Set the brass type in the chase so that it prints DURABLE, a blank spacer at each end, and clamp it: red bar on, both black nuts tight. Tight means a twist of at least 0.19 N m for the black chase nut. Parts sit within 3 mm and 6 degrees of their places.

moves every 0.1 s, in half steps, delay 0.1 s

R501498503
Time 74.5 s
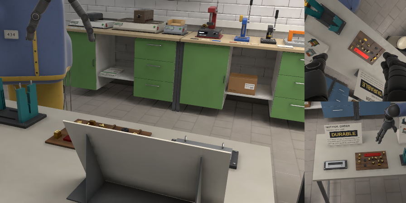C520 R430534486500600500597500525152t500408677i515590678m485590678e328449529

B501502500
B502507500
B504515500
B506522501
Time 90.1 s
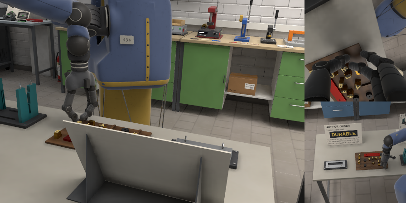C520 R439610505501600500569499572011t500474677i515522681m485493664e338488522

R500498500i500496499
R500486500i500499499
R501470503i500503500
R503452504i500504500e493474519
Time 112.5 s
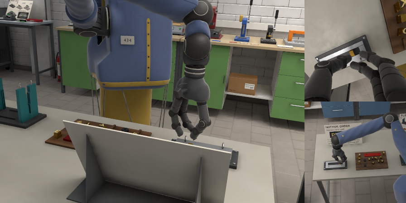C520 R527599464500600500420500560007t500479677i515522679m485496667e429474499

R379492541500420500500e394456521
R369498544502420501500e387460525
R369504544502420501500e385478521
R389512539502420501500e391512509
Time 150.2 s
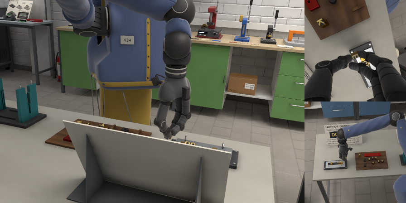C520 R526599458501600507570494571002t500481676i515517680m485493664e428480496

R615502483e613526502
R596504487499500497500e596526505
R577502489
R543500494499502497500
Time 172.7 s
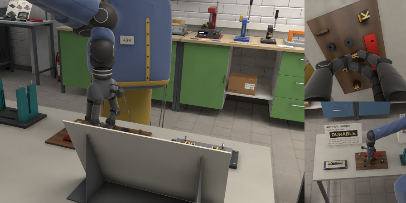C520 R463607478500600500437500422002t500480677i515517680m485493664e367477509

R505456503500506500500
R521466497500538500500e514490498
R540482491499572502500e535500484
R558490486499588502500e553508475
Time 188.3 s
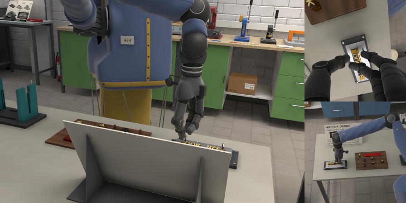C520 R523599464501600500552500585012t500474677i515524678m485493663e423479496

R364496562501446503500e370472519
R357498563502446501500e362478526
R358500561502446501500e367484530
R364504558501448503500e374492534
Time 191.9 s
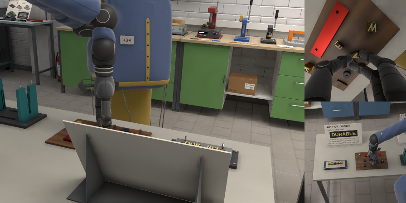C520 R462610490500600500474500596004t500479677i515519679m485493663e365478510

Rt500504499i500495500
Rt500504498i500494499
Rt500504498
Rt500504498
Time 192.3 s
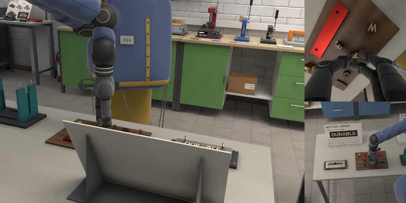C520 R462609490500600500474499596003t500480676i515518680m485493664e365478510

hold
hold
R503486504
R503474504
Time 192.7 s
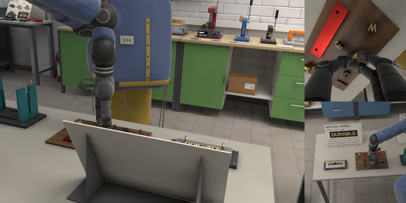C520 R462609490500600500474499596003t500480676i515517680m485493664e365477510

R501462503e493480514
R506456501500502500500
R532464489502510501500
R563480477504522502500
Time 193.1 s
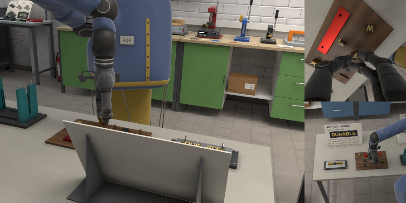C520 R464601489500600501477499597003t500480676i515517680m485493664e367473511

R589488464503532504500
R605488458501536503500e601498463
R621488455502542501500e612502464
R629488450502546501500e616512464
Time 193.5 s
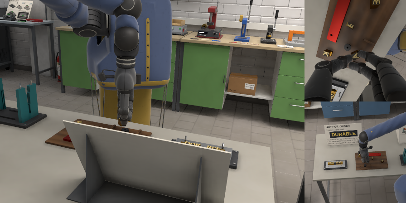C520 R487599479498600503504497600003t500480676i515517680m485493664e389472504

R633492447502548501500e622524465
R637494445501550498500e622528469
R636498447501548498500e622534473
R633498447500548500500e623538481
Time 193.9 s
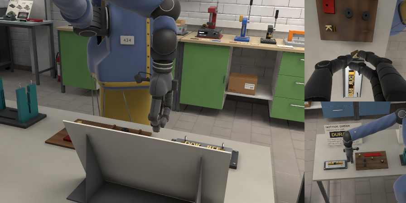C520 R516598467499600506540494592003t500480676i515517680m485493664e418477497

R621502453500544500500e614540487
R611502457499540497500e605540491
R592504463499534497500
R573504469499526497500
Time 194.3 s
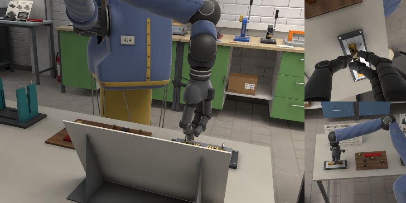C520 R540599458501600508565493575003t500480676i515517680m485493664e441485495

R542502483499516497500
R512498495498506499500
hold
R498496504
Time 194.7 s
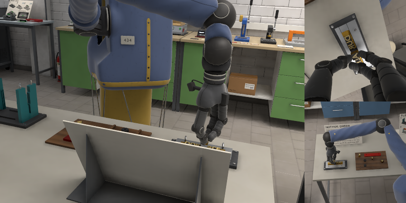C520 R546600455502600508571493570003t500480676i515517680m485493664e446487495

hold
hold
hold
R498498504
hold
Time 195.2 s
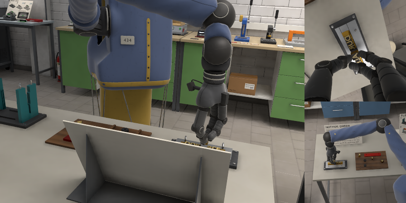C520 R546600455503600507571493571003t500480676i515517680m485493664e446487495

hold
hold
R504500502505498513500e566488519
R504504502509498527500e627480541
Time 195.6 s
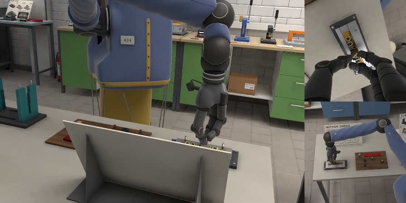C520 R545600455502600508571493571003t500480676i515517680m485493664e450486497

R513506502509500531500
R512508499507500530500
R507510499505500521500e609524536
R504510502e558510522
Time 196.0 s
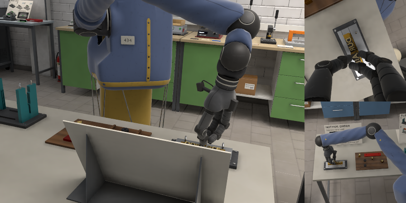C520 R546602455481597515571503571003t500480676i515517680m485493664e476487505

R499504502
R501500503
R504498502
R505498503
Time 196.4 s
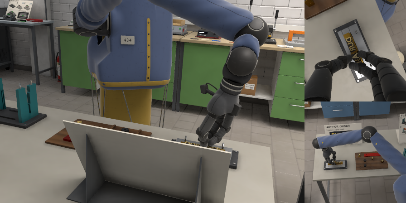C520 R547604455479597515571504571003t500480676i515517680m485493664e478486507

R501498503495500491500
R494498504492500480500
R487496505491500473500
R490498506493500474500
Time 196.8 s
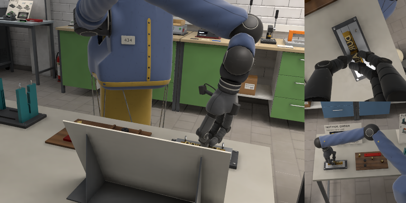C520 R546604455488599511571500571003t500480676i515517680m485493664e462484501

R495502506494500477500
R500506504496500485500
R500506504497500492500
R501506503500500496500
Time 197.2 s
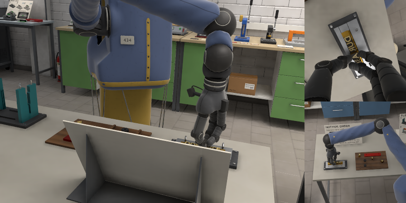C520 R546606455501600507570494571003t500480676i515517680m485493664e449485497

R498504504
R499502502
hold
hold
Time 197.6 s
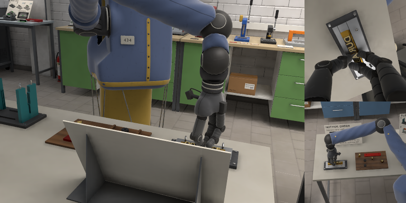C520 R545607455503600508570493571003t500480676i515517680m485493664e447486496

Rt500497500i500501500
R501498503t500495499i500504500
hold
Rt500495499i500504499
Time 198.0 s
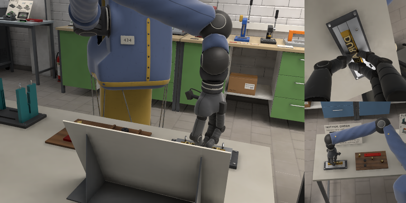C520 R545607455503600508570493571007t500477676i515519680m485493664e447487496

Rt500497501i500504499
Rt500499501
Ri500502499
Ri500501499
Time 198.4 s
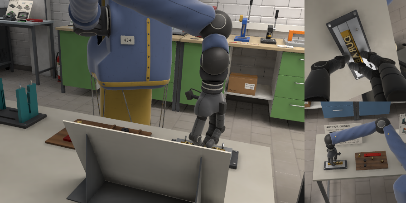C520 R545607455503600508570493571012t500474676i515524679m485493664e447487496

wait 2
R501484503
R501470503497500501500
R503468504492500503500
R497474505487502505500
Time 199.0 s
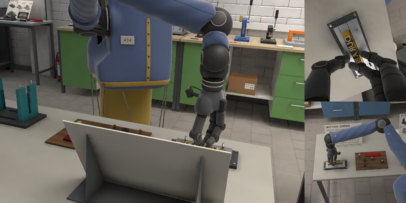C520 R545603455502600506570494571012t500474676i515524678m485493664e447483497

R471480513489502504500
R437482518e442476500
R409486522500504500500e412480497
R389490526e395486495
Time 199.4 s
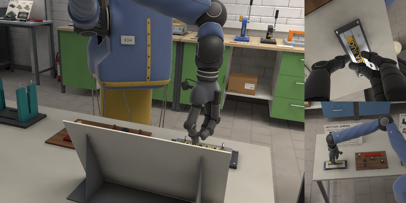C520 R536600458500600500571500570012t500474676i515524678m485493664e434478498

R376492530502504501500e382488500
R368494533502506501500e373492504
R361496534502506501500e365496511
R358498535502504501500e364498518
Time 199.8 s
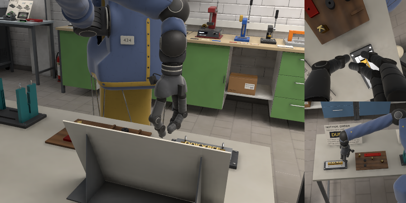C520 R508599463501600500574499568012t500474676i515524678m485493664e406474499

R358502535501504503500e366504523
R363504533501506503500e375508527
R373508531e385512530
R386508528502504501500e397514532
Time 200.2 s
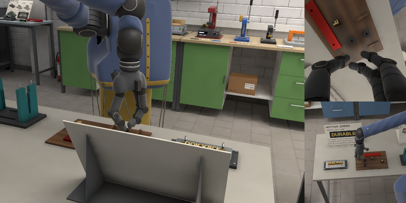C520 R478600470501600499576500565012t500474676i515524678m485493664e377475506

R404510524e414516529
R424508518501504503500
R459504511
R488500505
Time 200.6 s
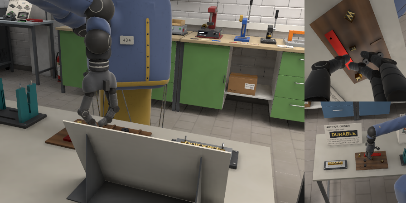C520 R458602475501600500578499563012t500474676i515524678m485493664e362478511

hold
hold
R500504504
R500512504
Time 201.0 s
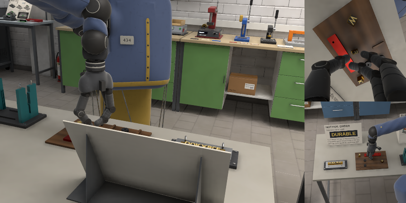C520 R458602475500600500578500563012t500474676i515524678m485493664e362478511

R501518503
R503522504
R503524504
R501520503
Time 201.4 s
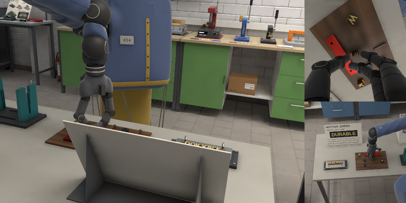C520 R458607475500600500578500563012t500474676i515524678m485493664e363481509

R501510503
hold
Rt500500501
hold
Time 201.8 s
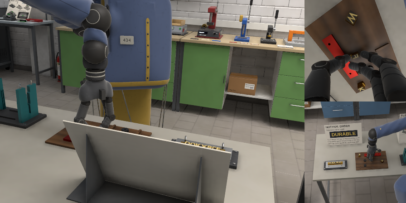C520 R458609475500600500578500563012t500474676i515524678m485493664e363482509

Rt500498501i500496501
Rt500504501
Rt500504502
Ri500496500
Rt500506500i500495500
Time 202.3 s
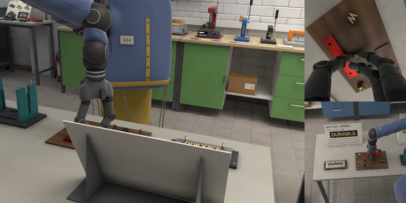C520 R458609475500600500578500563009t500476678i515520679m485493664e363481509

Rt500509498i500495500
Rt500510496i500494499
Rt500507497i500494499
Rt500504497i500493498
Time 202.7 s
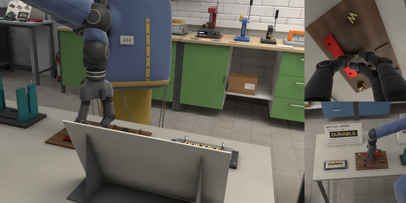C520 R458609475500600500578500563002t500481677i515518680m485493664e363482509

Rt500502498
Rt500501498
Rt500501498
hold
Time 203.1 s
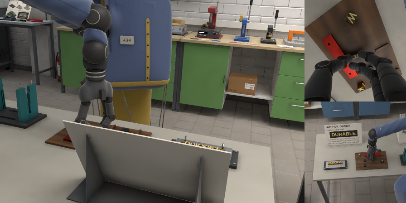C520 R458609475500600500578500563003t500479676i515516680m485493663e363482509

Rt500503499
R501486503
R501472503e498486508
R501460503500498500500e496480512
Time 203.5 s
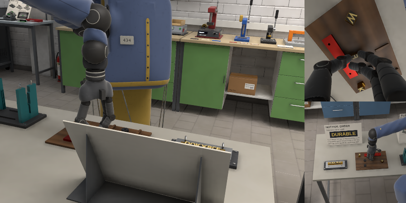C520 R458608475500600500578500563003t500479676i515516679m485493663e362480510

R506456501e500482509
R530470497e523488494
R548494493e544498479
R538516494e535510479
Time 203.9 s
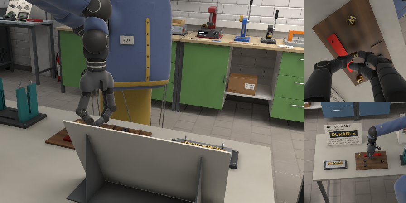C520 R462601474500600500577500564003t500479676i515516679m485493663e367477509

R516530499e512520484
R501528503
R498520504
R501514503
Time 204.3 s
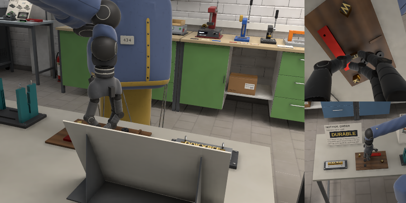C520 R465607474500600501577500563003t500479676i515516679m485493663e369480507

R503508504
hold
R501498503
hold
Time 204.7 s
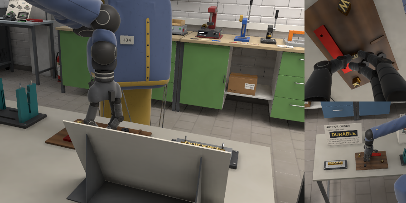C520 R465609474500600500577500563003t500479676i515516679m485493663e369481506

hold
Rt500494500i500504499
Rt500495499
Rt500495499
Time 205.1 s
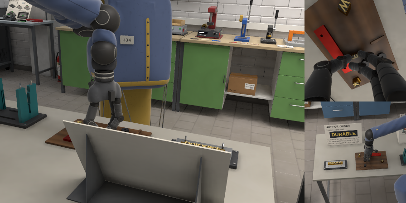C520 R465609474500600500577500563006t500476676i515517679m485493663e369481506

Rt500498500i500505500
Rt500500501i500505500
hold
Rt500501501
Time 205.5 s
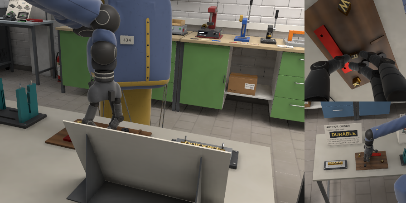C520 R465609474500600500577500563012t500473676i515523678m485493663e369481506

Ri500501500
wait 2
R501484503
R501470503
R501458503
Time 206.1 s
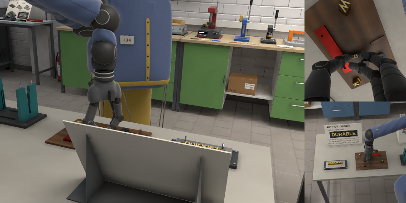C520 R465607474500600500577500563012t500474677i515524679m485493663e369479507

R503458504e496482512
R502474501e501488507
R502490501
hold
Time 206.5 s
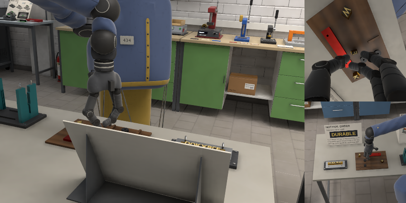C520 R465601474500600500577500563012t500474677i515524679m485493663e368476509

hold
Rt500497501i500504500m500504503
Rt500485505i500519504m500525515
Rt500461506i500534505m500557521
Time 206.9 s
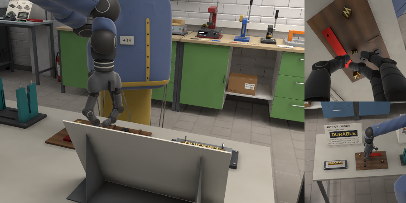C520 R465601474500600500577500563016t500472677i515526679m485495666e369476509

Rt500446501i500552501m500572515
R501496503t500452495i500547496m500560502
Rt500474494i500531494m500533496
Rt500488496m500526493
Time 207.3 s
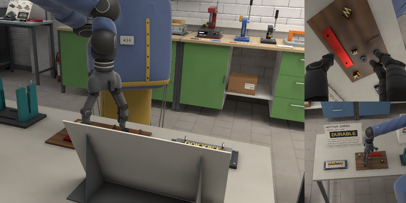C520 R465601474500600500577500563139t500415679i515582681m485570684e368476509

Ri500505498
Rt500497499
R487496494500484500500t500508500i500492500m500493499
R459496480500454500500t500512500i500488500m500489500
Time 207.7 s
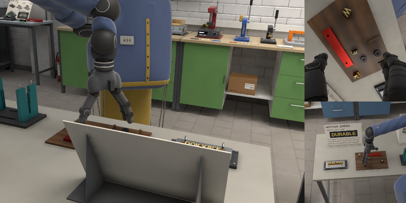C520 R465601474500600500576500565152t500408677i515590678m485590678e368476509

R439506470499432502500t500511499i500489499m500490499e463500515
R431524468499426502500t500509499i500490499m500490499e467506513
R450526475499444502500t500507500i500489500m500490500e474510507
R477514488498472499500t500506500i500488500m500488500e487510503
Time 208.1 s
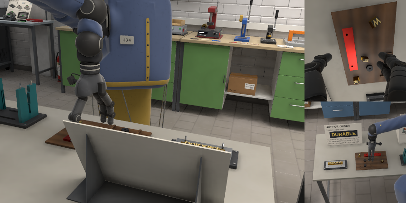C520 R451605467500600501538499593128t500423677i515574678m485574678e361477512

Rt500506500i500487500m500488500e498504499
R503496504499500502500t500507500i500488500m500489500
R503496504t500508500i500488500m500488500
Rt500508500i500488500m500488500
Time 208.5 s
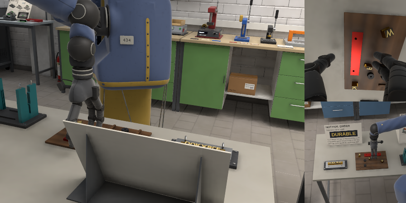C520 R450606466500600500531500595105t500432677i515558678m485559678e361477512

Rt500509500i500488497m500488499
Rt500509500i500488491m500488493
Rt500510500i500487485m500488487
Rt500509500i500490486m500488484
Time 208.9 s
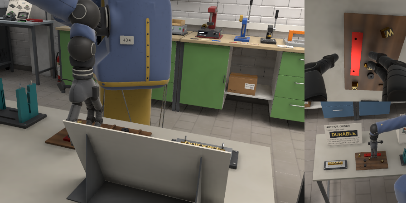C520 R450606466500600500531500595077t500443677i515541672m485543674e361477512

Rt500510497i500496493m500496493
Rt500512490i500498497m500497495
Rt500512485
R503506504t500510489m500500499e493524492
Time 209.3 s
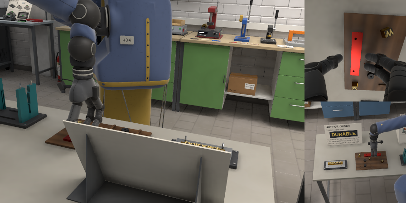C520 R450606466500600500531500595054t500458670i515534661m485534662e361477512

R506516505t500505500i500497498m500497498e487544485
R504526504500502500500t500497503i500500499m500500499e490544484
R503532504t500500497e495534487
R503528504t500501496i500499500m500499499
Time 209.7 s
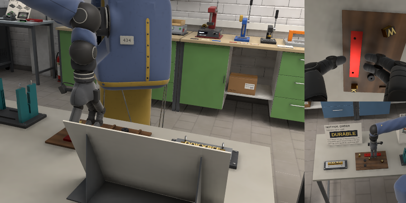C520 R451610466500600501532500595048t500462666i515533659m485533660e360484509

R501520503t500499498i500501500m500501500
R501510503t500500498m500500501
R501506503t500502497i500501501m500501501
hold
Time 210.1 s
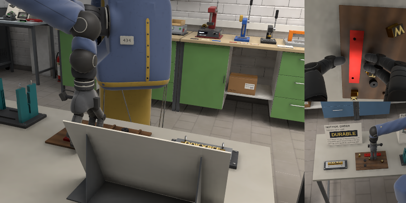C520 R451615466500600501532500595048t500463661i515533660m485533660e360486508

hold
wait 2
Ri500498500m500498500
Rt500503500i500495500m500495500
Ri500495500m500495500
